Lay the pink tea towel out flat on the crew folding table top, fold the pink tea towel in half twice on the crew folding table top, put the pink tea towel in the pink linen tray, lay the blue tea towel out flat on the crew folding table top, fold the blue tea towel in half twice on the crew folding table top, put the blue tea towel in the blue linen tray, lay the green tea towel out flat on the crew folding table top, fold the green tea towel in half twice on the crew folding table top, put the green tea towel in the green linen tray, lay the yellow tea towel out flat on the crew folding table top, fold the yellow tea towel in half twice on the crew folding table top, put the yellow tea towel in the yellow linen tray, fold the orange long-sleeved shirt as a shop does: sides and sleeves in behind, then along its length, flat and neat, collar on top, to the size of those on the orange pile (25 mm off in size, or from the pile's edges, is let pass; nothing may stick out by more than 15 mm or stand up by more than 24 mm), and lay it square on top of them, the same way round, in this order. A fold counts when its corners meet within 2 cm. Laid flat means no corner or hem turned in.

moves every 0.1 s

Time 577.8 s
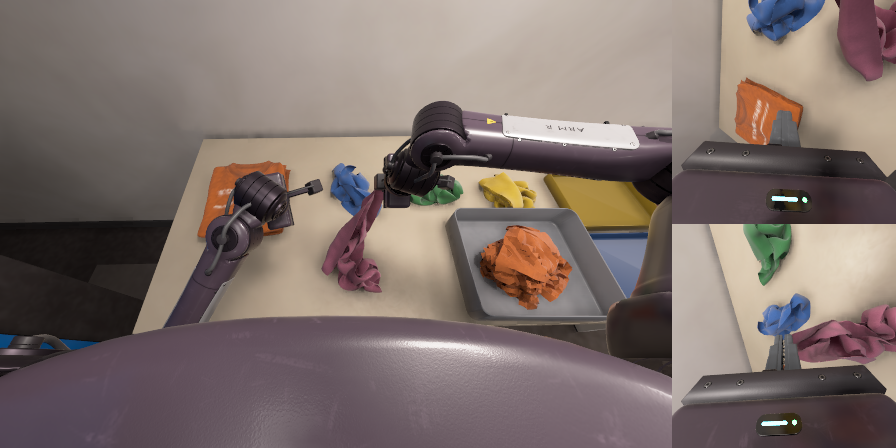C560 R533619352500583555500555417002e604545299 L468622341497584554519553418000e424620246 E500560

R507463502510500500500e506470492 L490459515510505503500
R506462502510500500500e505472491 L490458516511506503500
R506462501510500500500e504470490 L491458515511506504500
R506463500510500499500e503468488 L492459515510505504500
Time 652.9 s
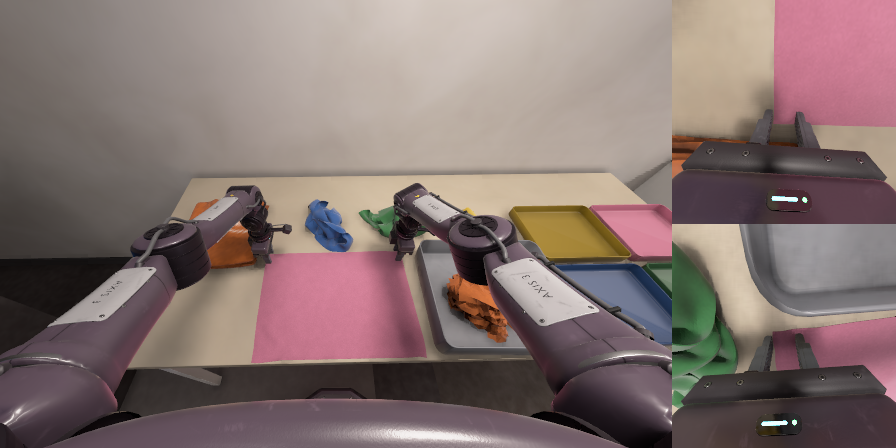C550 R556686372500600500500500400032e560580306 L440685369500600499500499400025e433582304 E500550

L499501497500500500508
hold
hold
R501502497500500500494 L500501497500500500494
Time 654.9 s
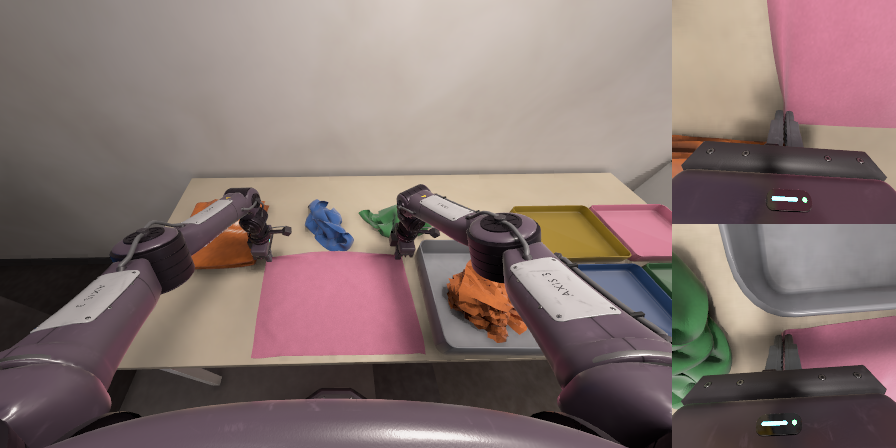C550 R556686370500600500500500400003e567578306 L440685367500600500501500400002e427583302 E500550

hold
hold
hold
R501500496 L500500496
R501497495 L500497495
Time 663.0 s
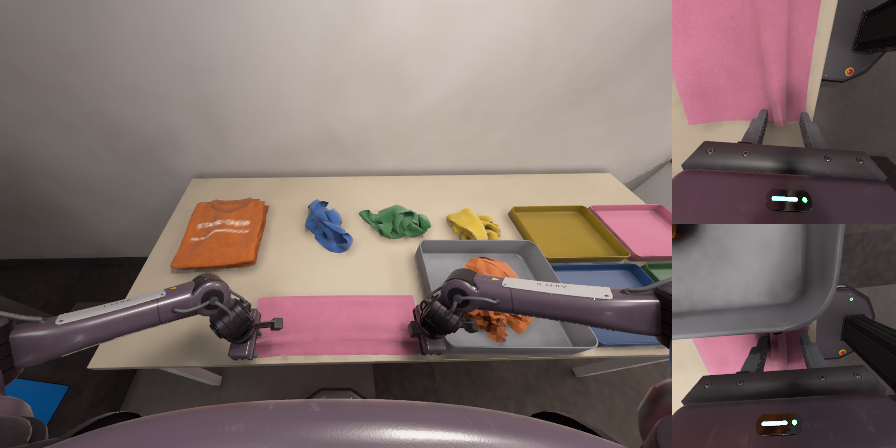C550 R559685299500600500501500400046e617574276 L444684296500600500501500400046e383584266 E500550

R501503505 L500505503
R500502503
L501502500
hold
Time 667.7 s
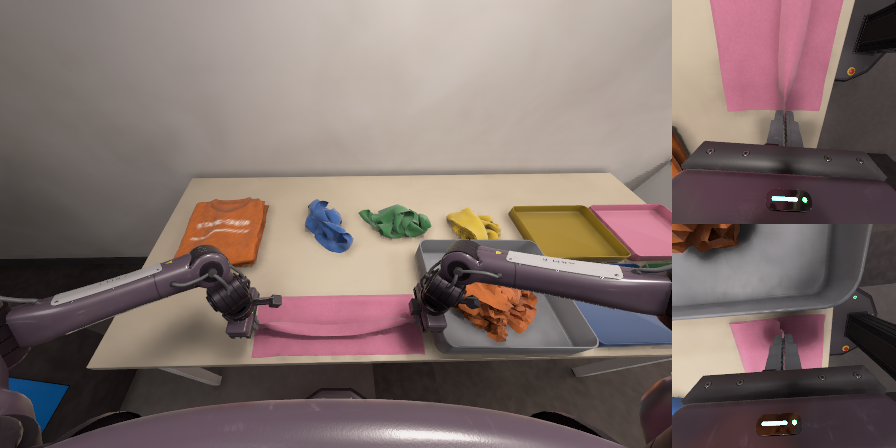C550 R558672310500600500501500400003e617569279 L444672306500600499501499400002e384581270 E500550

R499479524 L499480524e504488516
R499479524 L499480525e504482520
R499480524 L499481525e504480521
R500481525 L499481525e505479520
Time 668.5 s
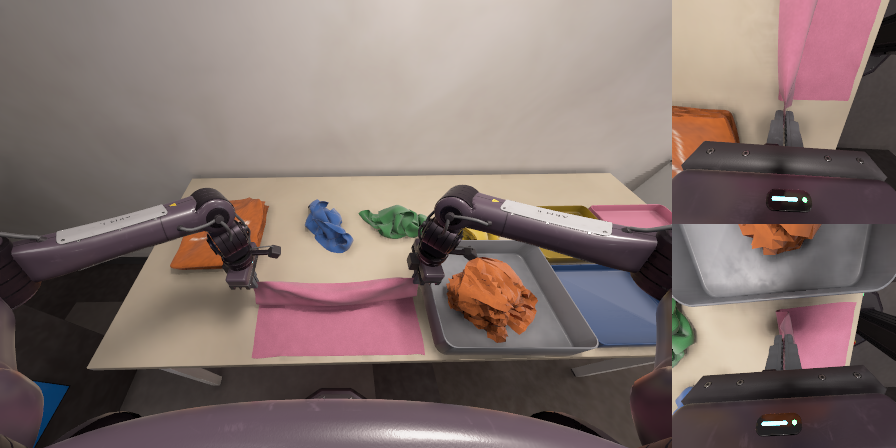C550 R557656332500600500501500400003e611563288 L443656328500600499501499400002e388566285 E500550

R499502526 L499502527e513489518
R498509526 L498510528e515496517
R499514527 L497514528
R499516527 L497516527501500500500
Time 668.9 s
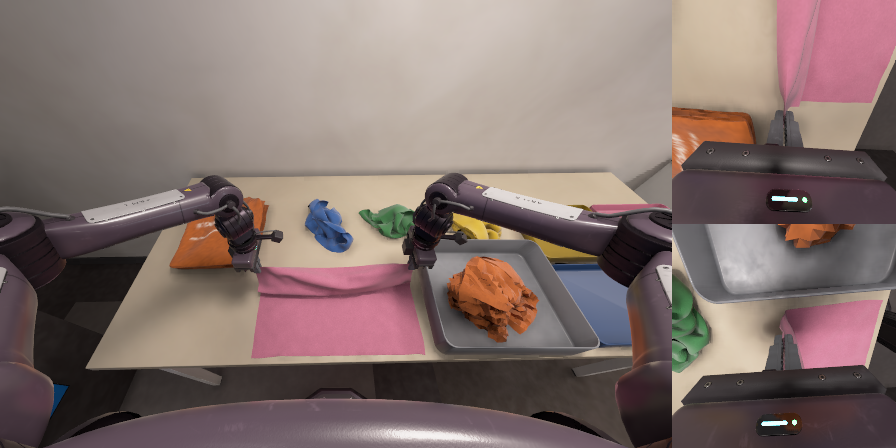C550 R557658344500600500501500400003e604564294 L442658341500600499501499400002e395563292 E500550

R499517526 L497518525
R499517524 L498517524
R499517520 L498516521
R500517518 L499516518
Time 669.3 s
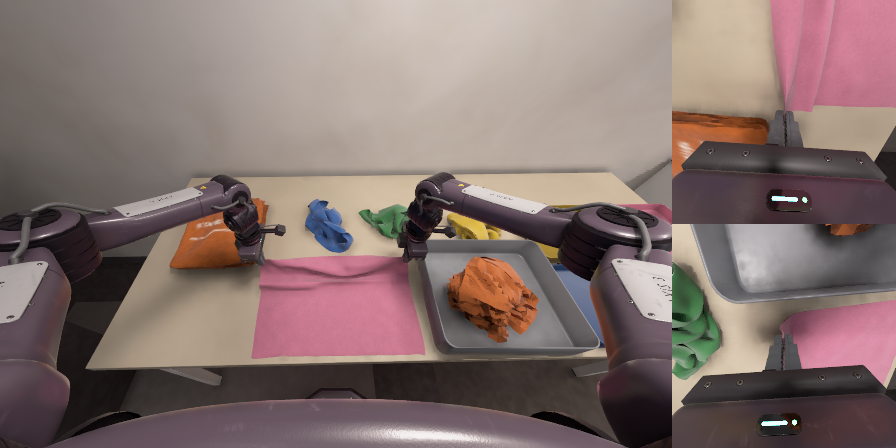C550 R556667356500600500501500400003e595567299 L441666353500600499501499400002e402566297 E500550

R500518516 L499516516
R500518516 L498517516
R499518516 L498518516
R498517516 L499518515
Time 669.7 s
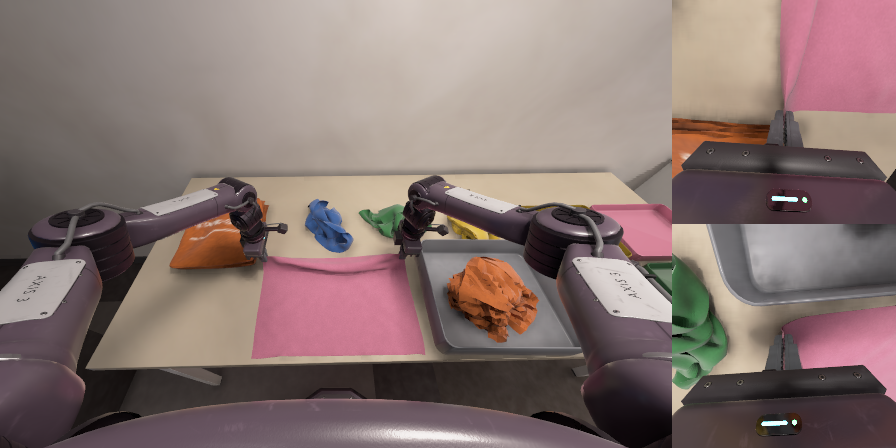C550 R556673362500600500501500400003e586571303 L440673359500600499501499400002e410570300 E500550

R499516515 L500515514
R500512510 L500511509
R500506505 L500506505
R500501501 L500502501
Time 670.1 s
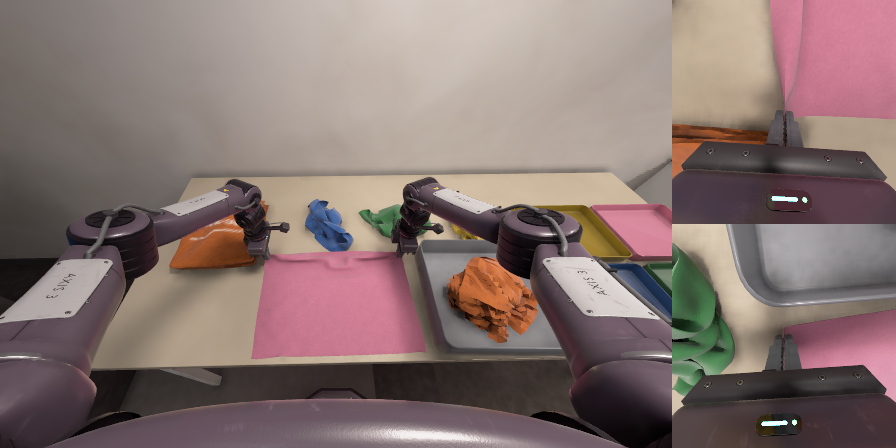C550 R556679368500600500501500400003e577574305 L440678364500600500501500400002e418573303 E500550

L500501499
hold
hold
R500501499
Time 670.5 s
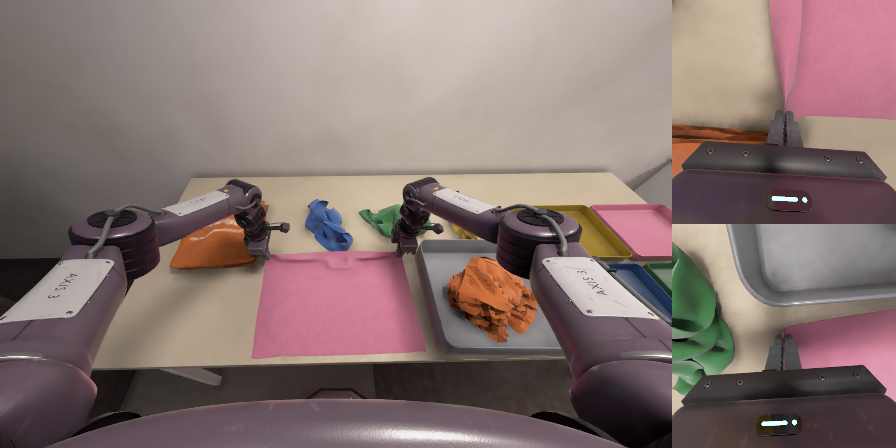C550 R556679368500600500501500400003e577575305 L440678364500600500501500400002e418574303 E500550

hold
R500500498
hold
hold
hold
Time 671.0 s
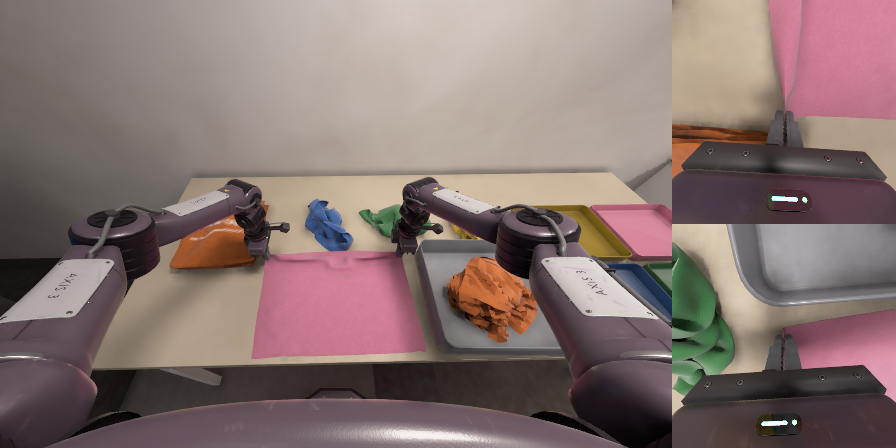C550 R556679368500600500501500400003e577575305 L440678364500600500501500400002e418574303 E500550

R500503500 L500503499
R500507501 L500507501
R501511502 L500510502
R501512502500500500515 L500512502500500500515
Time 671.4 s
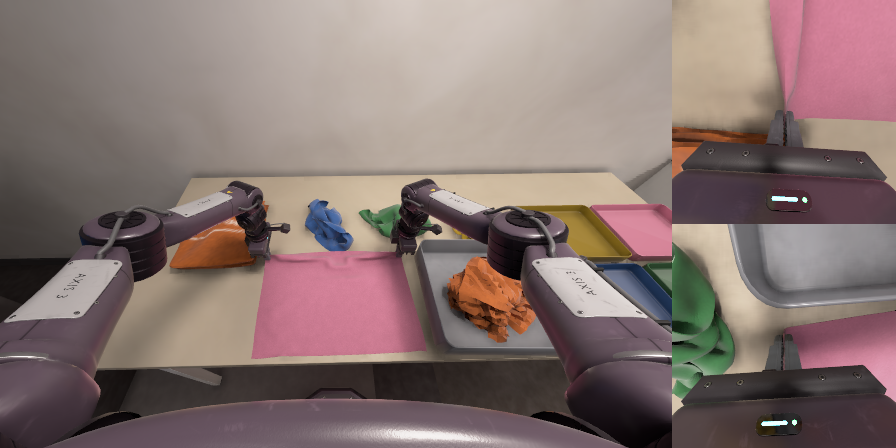C550 R556681369500600500501500400003e573576305 L440681365500600500501500400002e421575303 E500550

R500511502500500500504 L500512502500500500504
R500509502500500500510 L500509502500500500510
R500506500 L500505502
R500502499500500500519 L500502501501500500508
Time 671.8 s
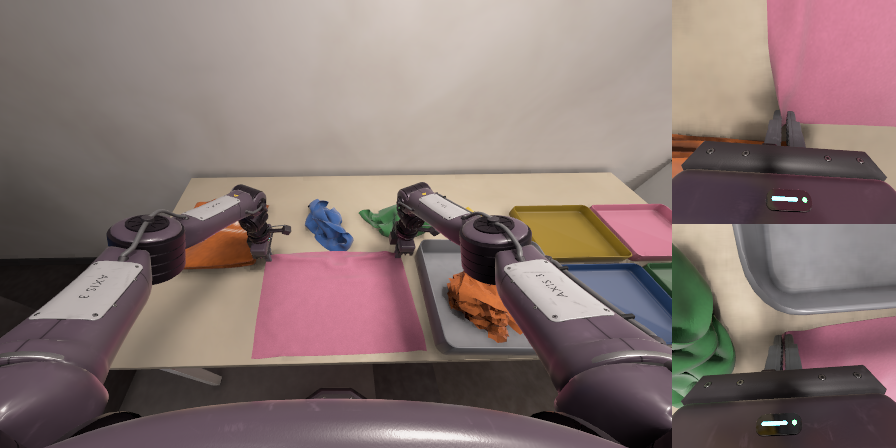C550 R556685371500600500501500400004e563580305 L440684367500600499501499400006e427578304 E500550

R500500500 L500500500
R500499499501501500528 L500500500500500500510
R499499499e493497500
R501499499500500500511e488498500 L501500500500500500508
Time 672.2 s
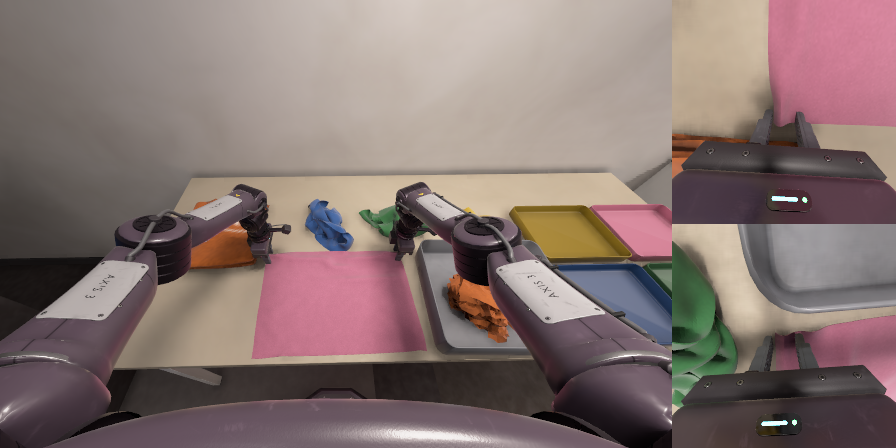C550 R556686372500600500500500400032e560580305 L440685368500600499501499400032e429579304 E500550

R499498499e491499501 L500498501
R500497499e501496502 L499496500
R501489499e512488504 L499488500
R501483498e519484505 L499483499
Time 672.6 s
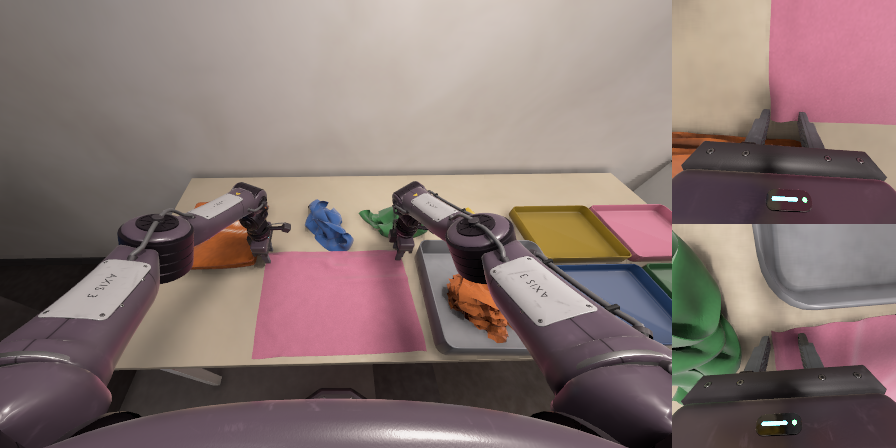C550 R556685373500600500500500400040e561578306 L440684369500600500501500400040e429577305 E500550

R500482498 L500482499
R500486497 L500486499
R500492498 L500492498
hold
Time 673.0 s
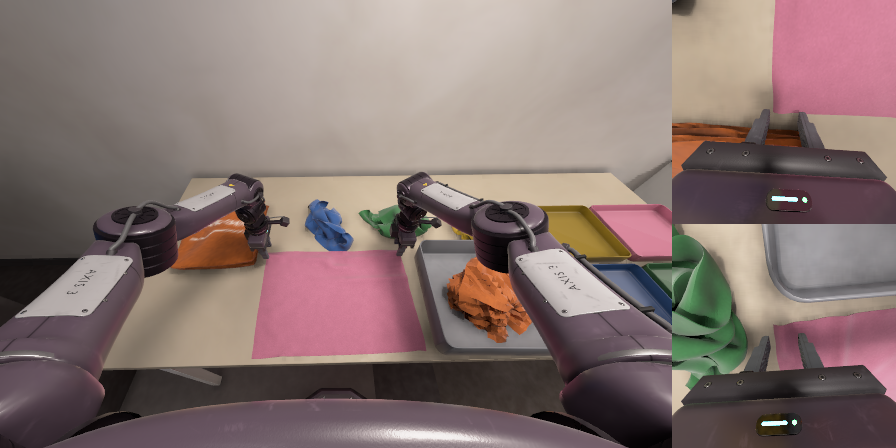C550 R556678373500600500500500400040e567574307 L440677369500600500501500400040e425574305 E500550

R500499497
hold
hold
hold
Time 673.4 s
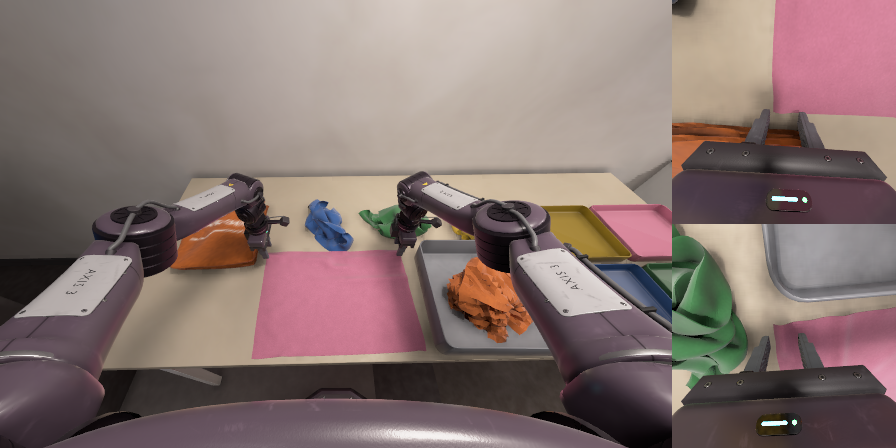C550 R556677373500600500500500400040e568573307 L440677369500600500501500400040e425574305 E500550

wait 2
R500500496 L500500497
hold
R500499497
L500500498
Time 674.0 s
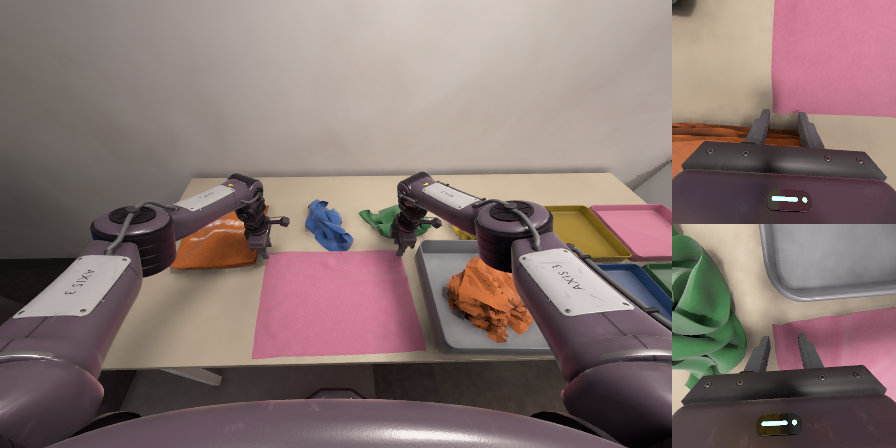C550 R555677373500600500500500400040e569573307 L440677369500600500501500400040e424574305 E500550

hold
R501500497500501500500 L500501498500499500500
R501501497500503500500 L500501498500497500500
R501502498500506500497 L500501498500493501503
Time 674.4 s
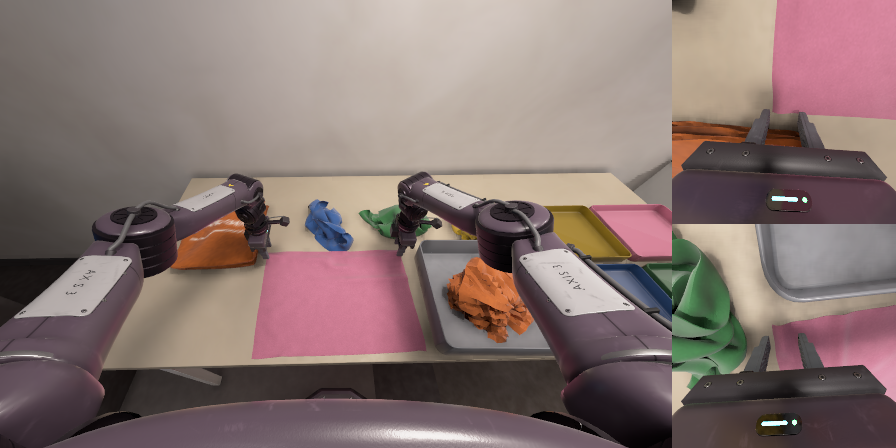C550 R556677372500600500498500400040e569573307 L440677369500600500503499400040e424574305 E500550

R500502499500510500507 L499502499500489501500
R500503499500513500505 L499503499500486500495
R501503499500515500500 L499503499500484500500
R501503499500516500506 L499504499500483500490
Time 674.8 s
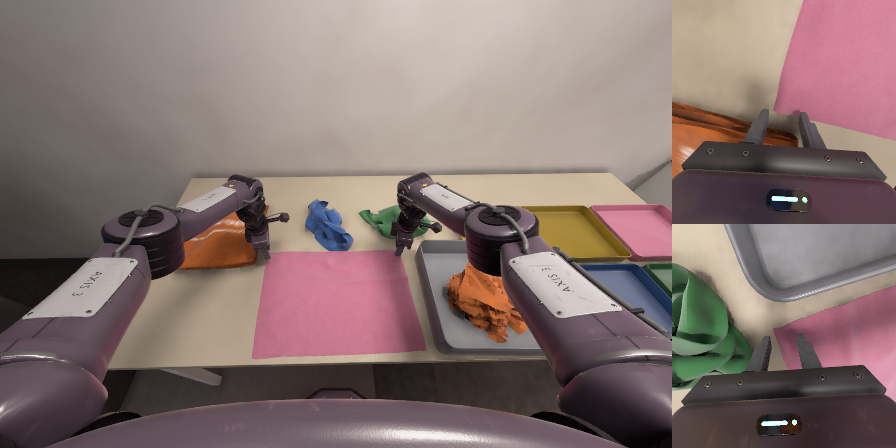C550 R556679373500600500477499403035e565575307 L439678370500600499526499403037e427576305 E500550

R501503499501516500500 L499504499500483500500
R501503498501516500500 L499503499500483500500
R503504498500516499500e480505499 L499503499501482500500
R501504498500515500495 L498504499501482500495
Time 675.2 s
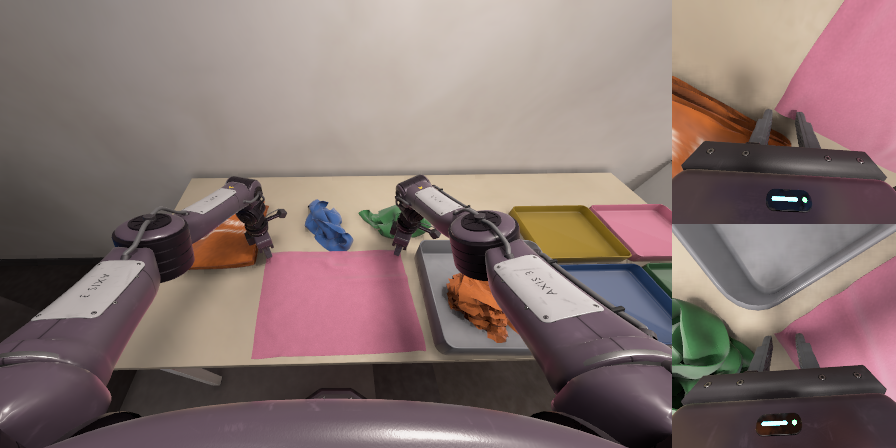C550 R556681374500600500454500411028e559578306 L439680370500600500551500414028e429578305 E500550

R499502500500515500500 L497505498500483500500
R501503499500515500500 L499504499500484500500
R501503499500514500500 L500503499500485500500
R502504497500511500500 L500505497500488501500e521502502
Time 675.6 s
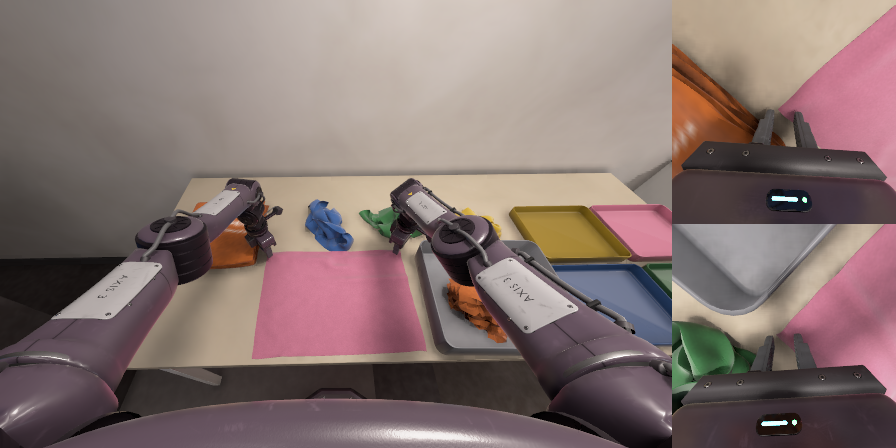C550 R557682375500600500437500422028e554580305 L438682371500600499568499427028e436580305 E500550

R500506497500507500500 L501507496500492501500e519503500
R500507497501504500503 L500506498500496500503e516502500
R500507497e502500499 L500505499e510501499
R501505497e503498500 L500504497e503499499
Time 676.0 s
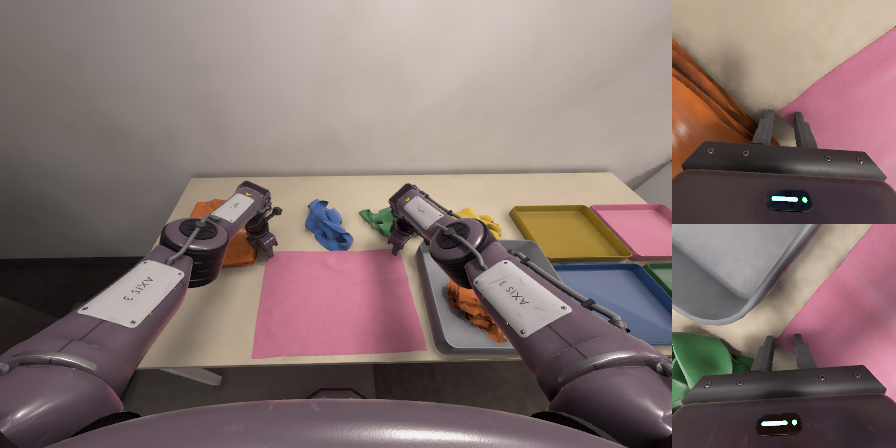C550 R557685375500600500432500427030e554582305 L438685372500600499574500432028e442581305 E500550

R501503496e503497501 L501504495e499498500
R501502496500500500495e502498501 L500503496501500500495e498499500
Re500499501 L499502496e499500500
R500501497500499500495 Le501500500
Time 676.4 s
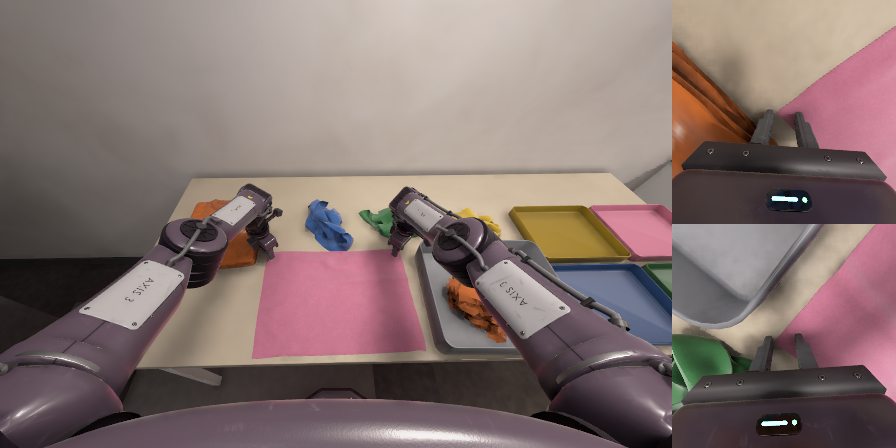C550 R557686375500600500432500427031e555581305 L438686372500600500574500433026e441581305 E500550

L499502496500501501506
hold
L500502496500500500500
hold
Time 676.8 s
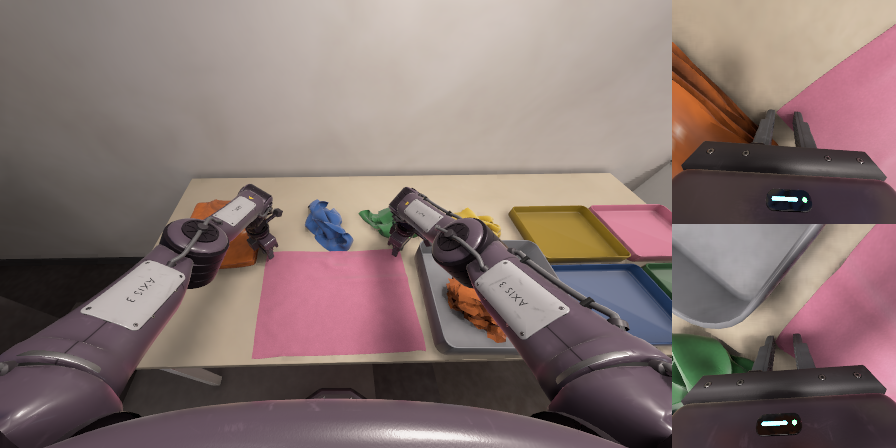C550 R557686375500600500432500427026e555582305 L438686372500600500574500432026e442582305 E500550

hold
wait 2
R500501497500500500495 L500502496500500501495
hold
hold
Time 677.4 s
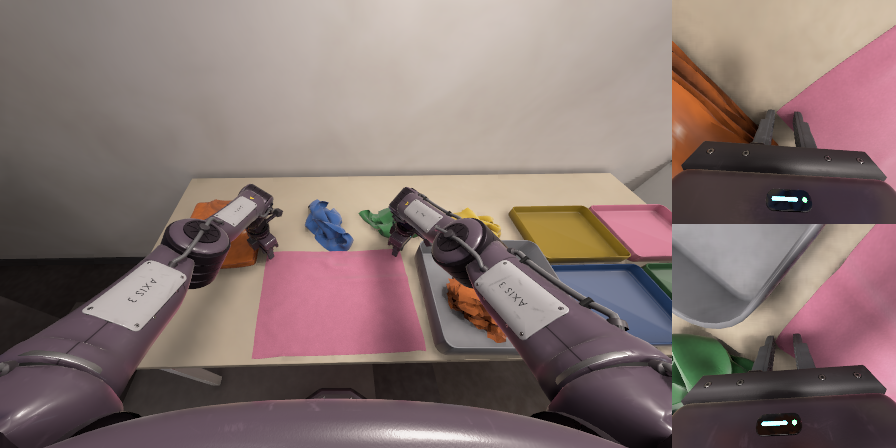C550 R557686375500600500432500427026e555582305 L438686372500600500574500432026e442582305 E500550

hold
hold
hold
R500501497500500499496 L499502496500500500496
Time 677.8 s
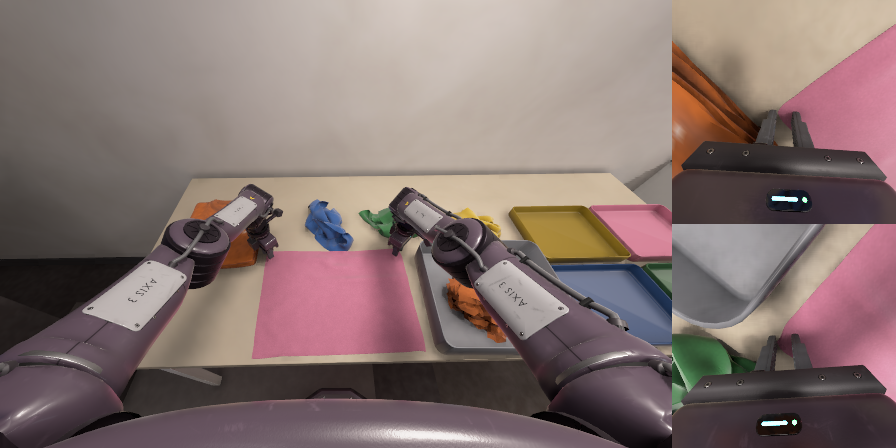C550 R557686375500600500432500427017e555582305 L438686372500600499574500432017e442582305 E500550

R499501497 L500502496e493497502
R498501496500500500495 L500502495500501500495e491495502
L501502495e494497501
R499501496501500500497 L501502495500500501497e497499500
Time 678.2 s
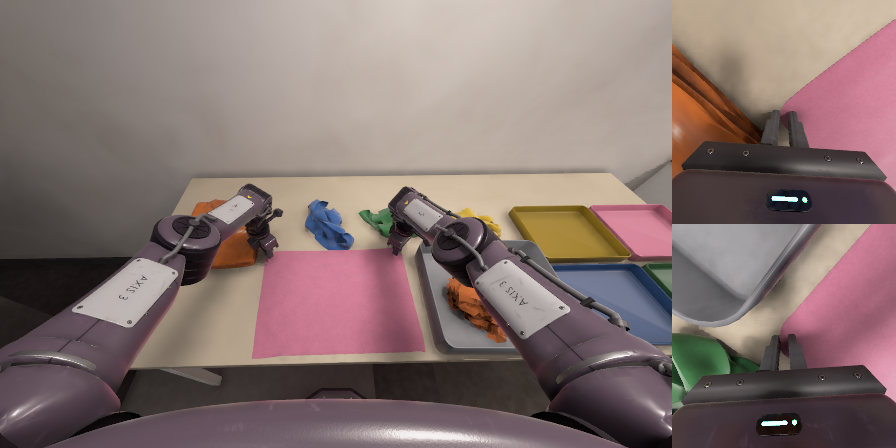C550 R556686375500600500432500427009e555581305 L439685371500600499573499432010e439580305 E500550

R498501495 L502502495e498499500
R498502495500500500497 L501502495500500500497e499499500
R498501495 L501502494e499499499
R499501495 L500502495500500500495
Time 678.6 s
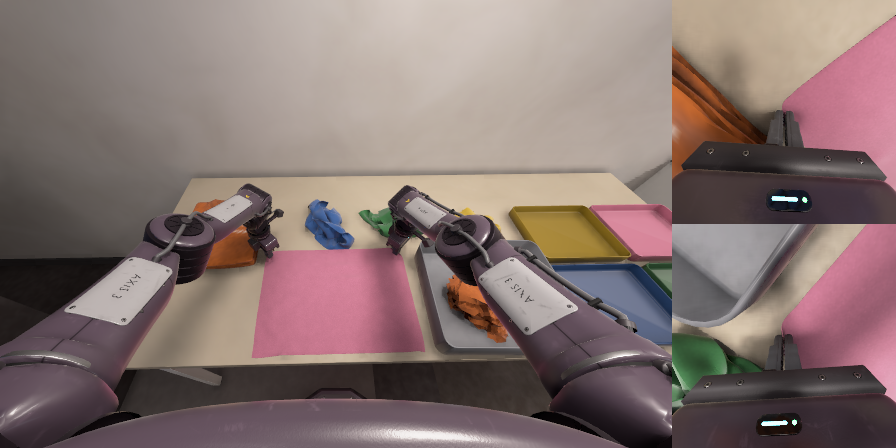C550 R556686374500600500432500427003e556580306 L439686371500600499574500432000e437579306 E500550

R499501494 L501502495
R499501494 L501502495
R499501495 L502502494
hold
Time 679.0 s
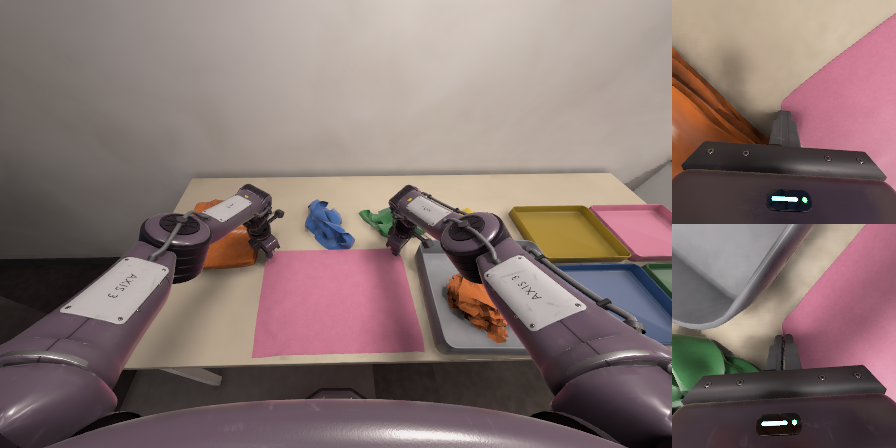C550 R555686374500600500432500427003e558579306 L440686370500600500574500432000e436579306 E500550

hold
R499501496
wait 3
L501500496
L501498496500500500514
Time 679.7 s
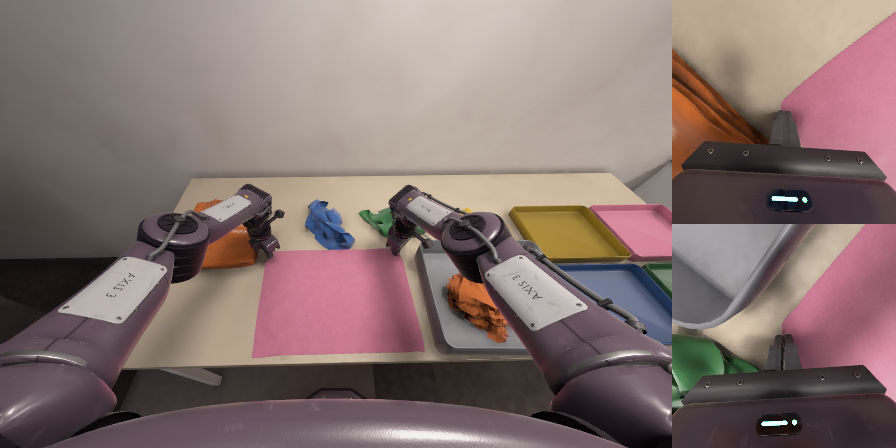C550 R555686374500600500432500427003e558579306 L440686370500600499574500432000e435579306 E500550

L500493496500500500507
L499488497500500500534
L500488497
L500492497
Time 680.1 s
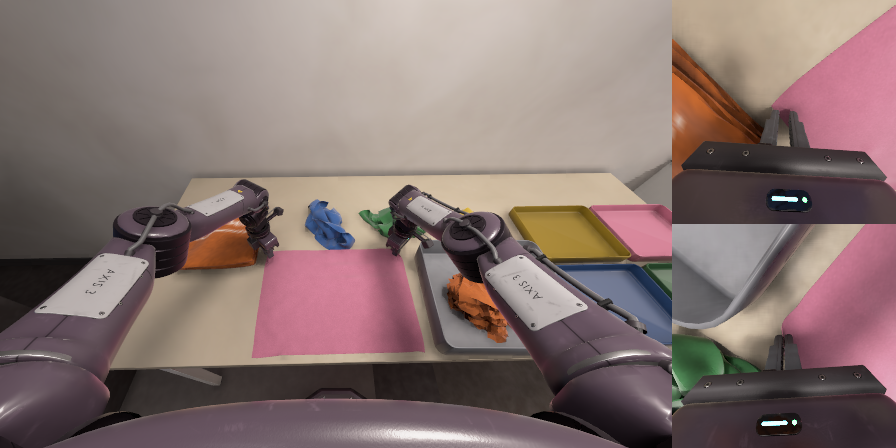C550 R555686374500600500432500427003e558579306 L440681369500600499574500433011e429575306 E500550

L500495498
L500498498
hold
hold
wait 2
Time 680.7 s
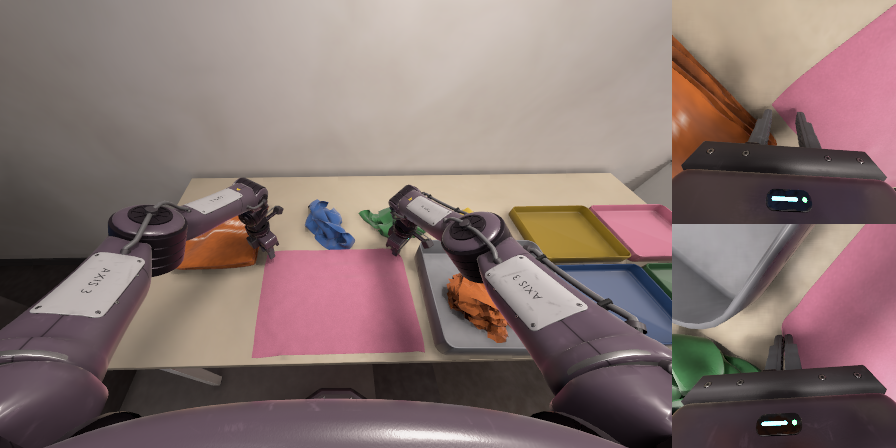C550 R555686373500600500432500427003e558579306 L440680370500600499574500433034e428574306 E500550

L500501499
L500503500500501500503
L499506500
L498508501
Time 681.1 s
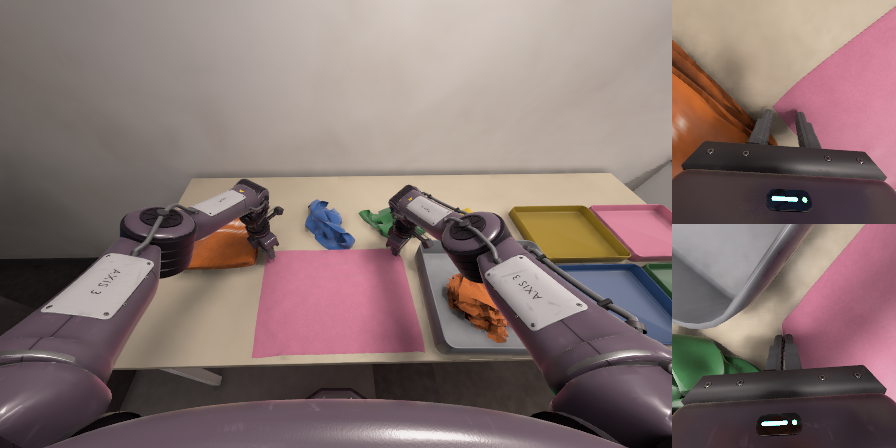C550 R555686373500600500432500427003e558579306 L440682370500600499573499432034e431576306 E500550

L499508501
L501507500500500500495
L501506499
L500505498
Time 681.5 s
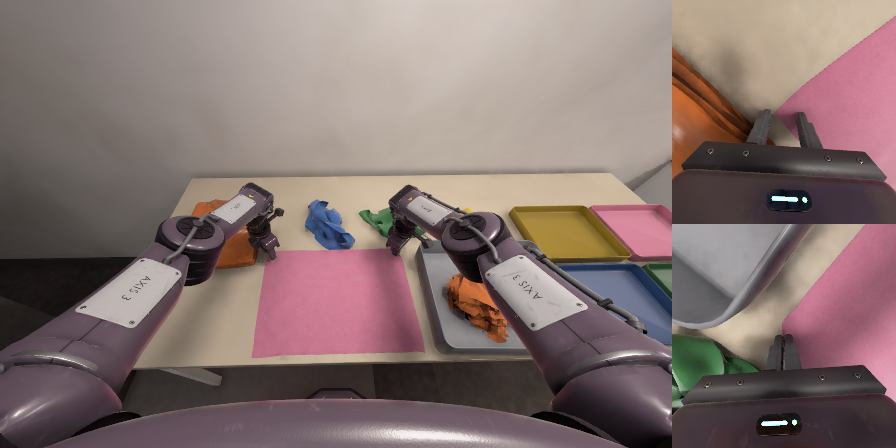C550 R555686373500600500432500427003e558579306 L439685371500600499573499432037e440580305 E500550

L499504497501500500505e499500500
L499502497e495497501
Le499499501
hold
hold
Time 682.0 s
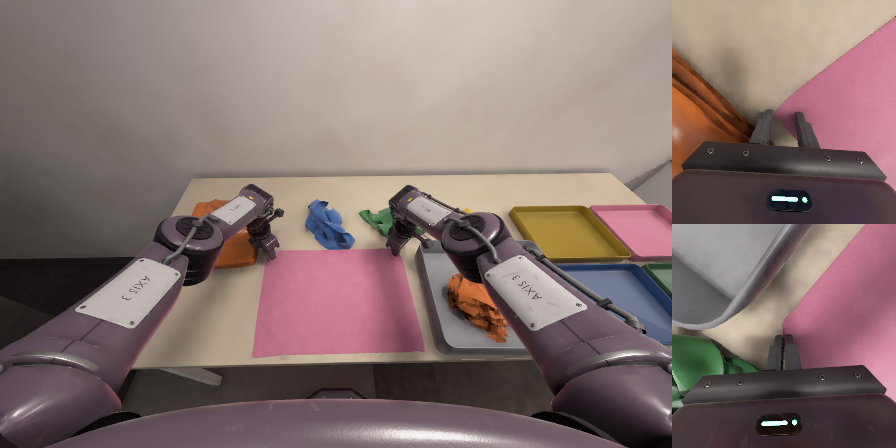C550 R555686374500600500432500427003e558579306 L439686372500600499573499432032e440580305 E500550

hold
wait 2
L499502497500499501495
hold
L500502497500500500494
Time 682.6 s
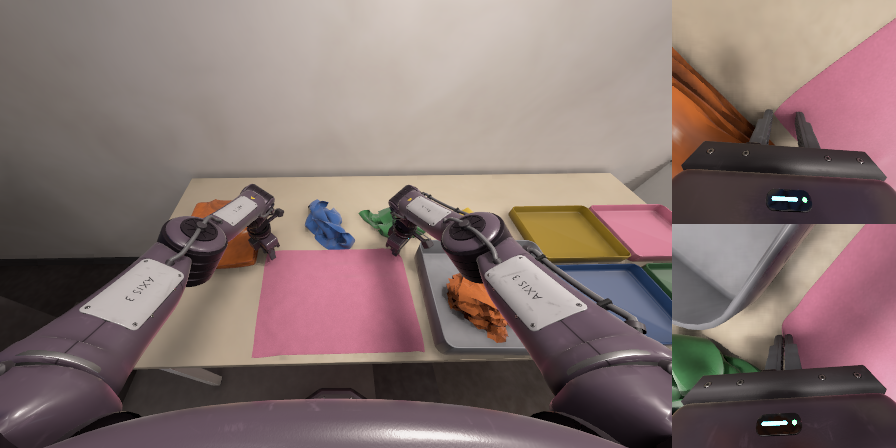C550 R555686374500600500432500427003e558579306 L439686372500600499574499432027e441581305 E500550

hold
L500502496501500501496
hold
L500502496500500500495
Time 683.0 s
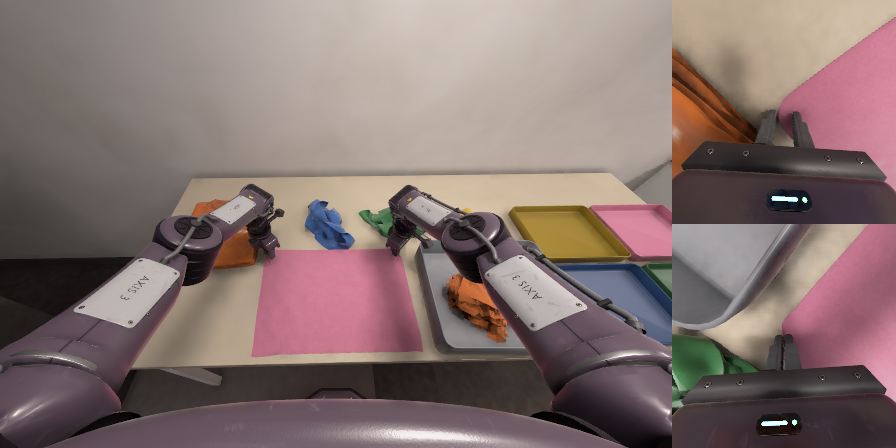C550 R555686374500600500432500427003e558579306 L440686372500600500574500432023e439580305 E500550

L501502495
L500502495500500500495
L501502495
L500502496500500501496
